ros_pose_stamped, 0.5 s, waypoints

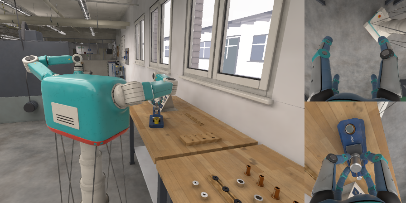R 561 -127 157, -4 1 -100, 44 90 -1, 37, tips 0 -24 123, 25 0 123, 0 26 123, -25 0 122. L 291 402 277, 0 0 -100, 0 -100 0, 126, tips 0 73 123, 73 0 123, 0 -73 123, -73 0 123. Base. Camera -608 -738 529, 84 47 -26, 49 -87 1
right_pose: {position: {x: 0.5609, y: -0.1272, z: 0.1570}, orientation: {x: -0.226, y: -0.974, z: 0.000, w: 0.019}}
right_gripper: {position: 0.0372}
right_thumb: {thumb_x: 0.0000, thumb_y: -0.0242, thumb_z: 0.1230}
right_index: {index_x: 0.0249, index_y: 0.0000, index_z: 0.1228}
right_middle: {middle_x: 0.0000, middle_y: 0.0264, middle_z: 0.1226}
right_ring: {ring_x: -0.0254, ring_y: 0.0000, ring_z: 0.1224}
left_pose: {position: {x: 0.2911, y: 0.4022, z: 0.2772}, orientation: {x: -1.000, y: 0.000, z: 0.000, w: 0.001}}
left_gripper: {position: 0.1261}
left_thumb: {thumb_x: 0.0000, thumb_y: 0.0727, thumb_z: 0.1231}
left_index: {index_x: 0.0728, index_y: 0.0000, index_z: 0.1231}
left_middle: {middle_x: 0.0000, middle_y: -0.0728, middle_z: 0.1231}
left_ring: {ring_x: -0.0728, ring_y: 0.0000, ring_z: 0.1231}
base: {forward: 0.0000, left: 0.0000, turn_left: 0.000}

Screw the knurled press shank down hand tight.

right_pose: {position: {x: 0.5631, y: -0.1268, z: 0.1560}, orientation: {x: 0.022, y: -1.000, z: -0.001, w: 0.020}}
right_gripper: {position: 0.0380}
right_thumb: {thumb_x: 0.0000, thumb_y: -0.0251, thumb_z: 0.1234}
right_index: {index_x: 0.0261, index_y: 0.0000, index_z: 0.1235}
right_middle: {middle_x: 0.0000, middle_y: 0.0256, middle_z: 0.1231}
right_ring: {ring_x: -0.0259, ring_y: 0.0000, ring_z: 0.1225}
left_pose: {position: {x: 0.2910, y: 0.4022, z: 0.2772}, orientation: {x: -1.000, y: 0.000, z: 0.000, w: 0.001}}
